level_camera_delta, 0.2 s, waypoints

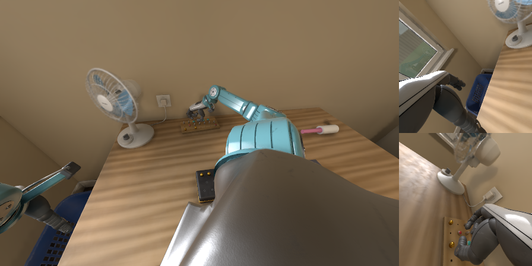R -25 478 647, -6 100 1, -92 -6 38, 10, tips 18 29 107, 17 65 108, 6 43 74. L -335 337 99, 0 100 0, 93 0 -38, 96, tips 15 12 123, 21 -106 124, 4 -106 125. Base. Head -68 42. Camera 562, 0 67 75, 100 0 0

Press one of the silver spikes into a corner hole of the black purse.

R499537540501533499501t500499500i500500500m500500499 L499500500500500500500 B500500500 E501500
